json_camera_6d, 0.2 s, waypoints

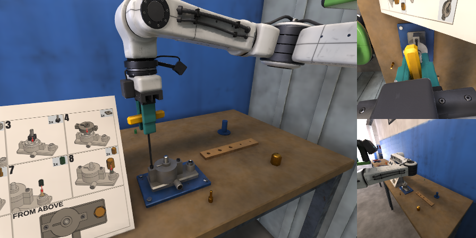R -76 17 422, 2 93 37, -51 -31 80, 20. Base. Camera 364, -2 -93 -37
{"arm": {"position": [-0.076, 0.017, 0.422], "rotation": [-0.860, 0.204, -0.468, -0.510, -0.307, 0.804], "gripper": 0.020}, "base": [0.000, 0.000, 0.000]}

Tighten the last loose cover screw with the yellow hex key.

{"arm": {"position": [-0.076, 0.017, 0.421], "rotation": [-0.520, 0.327, -0.789, -0.854, -0.175, 0.490], "gripper": 0.000}, "base": [0.000, 0.000, 0.000]}
